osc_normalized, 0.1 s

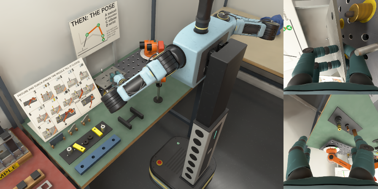R 252 -418 1041, 41 29 -87, -58 81 0, 112, tips 19 -66 131, 19 66 131, -19 66 131, -19 -66 131. L 501 200 970, 94 -20 -29, -25 20 -95, 0, tips 19 21 134, 19 9 110, -19 16 104, -19 28 135. Base. Camera -443 941 1987, 48 -52 -70, -74 -68 -1

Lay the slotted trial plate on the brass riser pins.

[0.000, 0.000, 0.000, 0.000, 0.000, 0.000, -1.00, 0.000, 0.000, 0.000, 0.000, 0.000, 0.000, 0.000, 0.000, 0.000, 0.000, 0.000, 0.000, 0.001, -0.001, -0.025, 0.006, 0.005, 0.000, 1.00, 0.000, 0.000, 0.000, 0.000, 0.000, 0.000, 0.000, 0.000, 0.000, 0.000, 0.000, 0.000, 0.000, 0.000, 0.000]
